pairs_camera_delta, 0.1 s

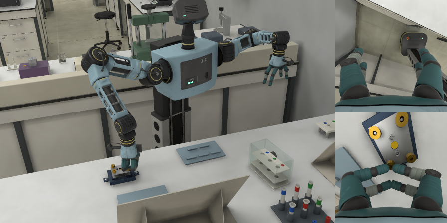R -150 245 1523, 7 88 48, 11 -48 87, 5, tips 19 -11 109, 19 10 109, -19 5 107, -19 -5 107. L 566 -170 1883, 4 88 48, -81 31 -50, 112, tips 19 66 131, 19 -66 131, -19 -66 131, -19 66 131. Base. Camera 988, -4 -88 -48

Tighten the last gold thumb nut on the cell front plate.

R: position x=-1 y=+3 z=-3 rotation rx=+0.5 ry=+11.4 rz=+6.3 grip=-5 thumb thumb_x=+0 thumb_y=+9 thumb_z=-7 index index_x=+0 index_y=-14 index_z=-11 middle middle_x=+0 middle_y=-10 middle_z=-8 ring ring_x=+0 ring_y=+10 ring_z=-8 | L: position x=+0 y=+0 z=+0 rotation rx=+0.1 ry=+0.0 rz=+0.0 | base forward=+0 left=+0 turn_left=+0.0
